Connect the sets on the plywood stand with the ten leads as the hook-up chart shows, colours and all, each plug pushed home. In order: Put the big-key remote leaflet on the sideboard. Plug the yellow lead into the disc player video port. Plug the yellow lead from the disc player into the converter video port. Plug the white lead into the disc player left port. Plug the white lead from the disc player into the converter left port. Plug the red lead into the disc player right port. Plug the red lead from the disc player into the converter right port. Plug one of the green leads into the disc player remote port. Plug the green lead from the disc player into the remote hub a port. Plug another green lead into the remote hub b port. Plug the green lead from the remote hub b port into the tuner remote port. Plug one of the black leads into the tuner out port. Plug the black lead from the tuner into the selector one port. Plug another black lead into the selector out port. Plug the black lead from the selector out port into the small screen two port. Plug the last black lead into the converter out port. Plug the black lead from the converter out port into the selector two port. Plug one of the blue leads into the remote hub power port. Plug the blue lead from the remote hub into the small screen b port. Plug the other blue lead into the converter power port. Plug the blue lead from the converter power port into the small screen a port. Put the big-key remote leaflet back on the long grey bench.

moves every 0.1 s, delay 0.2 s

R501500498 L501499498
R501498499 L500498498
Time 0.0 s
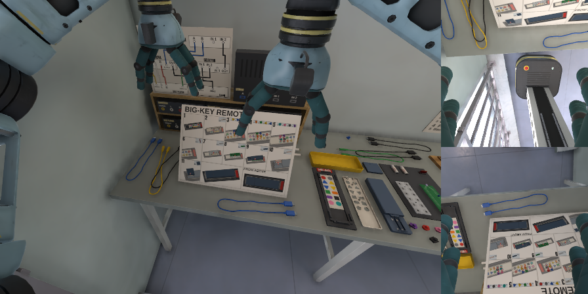C542 R524548313502600499403502525112t519434631i519566631m481566631r481434631e582526274 L471542349500600500596500473112t519566631i519434631m481434631r481566631e423522301 E514541

R501495499e499496501 L500495498e502496501
R500490499e499490501 L500490499e502490501
R500484498e500484501 L501484499e502484501
R500478498e500478501 L501478498e502478501
R501472498e499474500 L501472498e502474501
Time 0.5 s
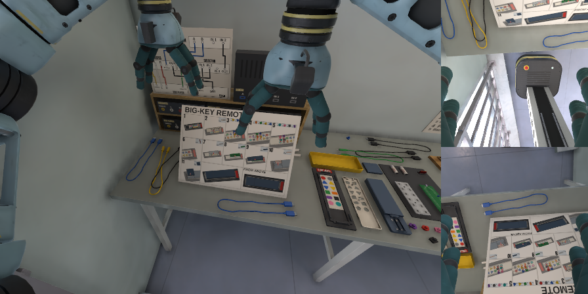C542 R524548313502600499403502525112t519434631i519566631m481566631r481434631e582525274 L471542349500600500596500473112t519566631i519434631m481434631r481566631e423521301 E514541

R501467498e498471500 L501467498e504470501
R501465498e497469500 L500465498e505469500
R500467498e498471500 L500467498e504471500
R500471498e499473500 L500471498e503473501
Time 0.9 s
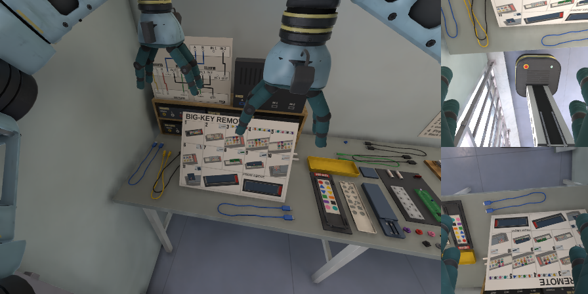C542 R524547313502600499403502525112t519434631i519566631m481566631r481434631e582524274 L471541349500600500596500473112t519566631i519434631m481434631r481566631e423520301 E514541

R500472499e499474501 L501472499e502474501
R501472499e500473501 L501472499e502472501
R501471499e500472501 L501470499e502471501
R501470498e500471500 L501469498e502470501
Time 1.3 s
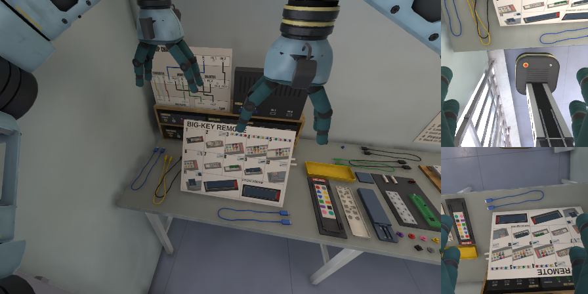C542 R524546313502600499403502525112t519434631i519566631m481566631r481434631e581525274 L471540349500600500596500473112t519566631i519434631m481434631r481566631e424521301 E514541

R501471498e500471500 L500471498e501471501
R501471498e500471500 L500471498e502471501
R500472498e500472500 L500472498e501472501
R500471498e499472501 L501471498e502472501
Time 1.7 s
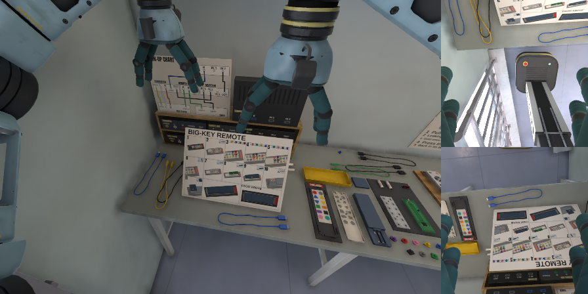C542 R524546313502600499403502525112t519434631i519566631m481566631r481434631e581524274 L471541349500600500596500473112t519566631i519434631m481434631r481566631e423520301 E514541

R500470498e499472501 L501470498e502472501
R501470498e499472501 L501470498e503471501
R501472498e500472500 L501471498e502472501
R501473498e500473500 L501472498e502472501
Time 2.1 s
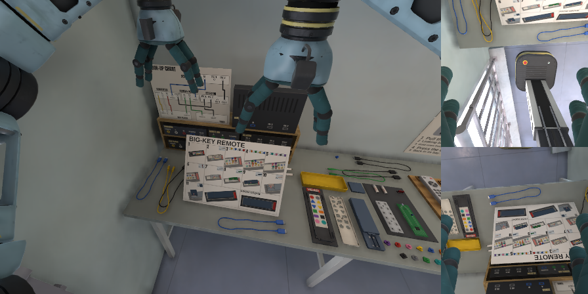C542 R524546313502600499403502525112t519434631i519566631m481566631r481434631e581524274 L471541349500600500596500473112t519566631i519434631m481434631r481566631e424520301 E514541

R501473499e500473501 L500473498e501473501
R501472499e499473501 L500472498e501472501
R500470499e499472501 L500470498e502472501
R500470498e499471500 L501470498e503471501
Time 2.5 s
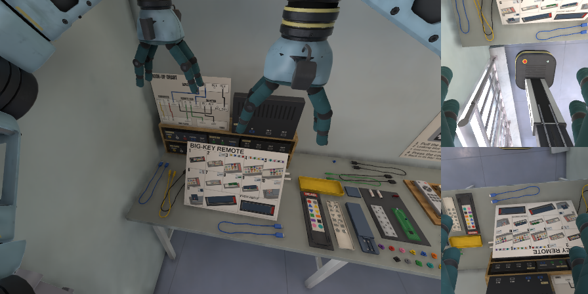C542 R524546313502600499403502525112t519434631i519566631m481566631r481434631e581525274 L471541349500600500596500473112t519566631i519434631m481434631r481566631e423521301 E514541

R500472498e500472500 L501471498e502472501
R501473498e501473500 L501473498e502472501
R501475498e501474501 L501475498e500474501
R501479498e502477501 L501479499e499477501
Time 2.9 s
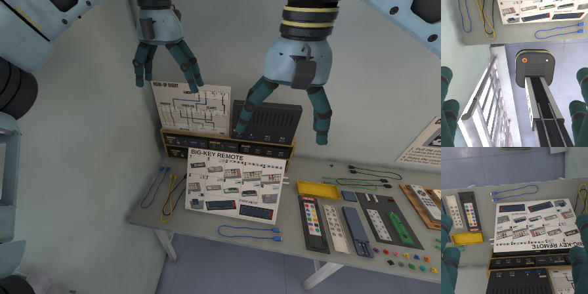C542 R524546313502600499403502525112t519434631i519566631m481566631r481434631e581525274 L471541349500600500596500473112t519566631i519434631m481434631r481566631e423521301 E514541

R501485498e501483501 L500485499e500483501
L500491498
hold
hold
